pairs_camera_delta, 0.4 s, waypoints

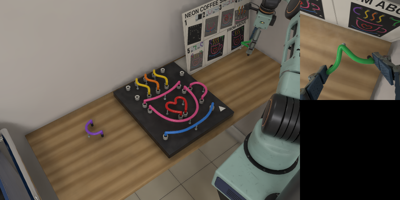R 481 -265 1363, -8 63 77, 37 -70 61, 98. Base. Camera 1695, 0 -67 -75

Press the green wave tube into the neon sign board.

position x=-112 y=+65 z=-101 rotation rx=-0.6 ry=+17.3 rz=+20.1 grip=-6 | base forward=+0 left=+0 turn_left=+0.0
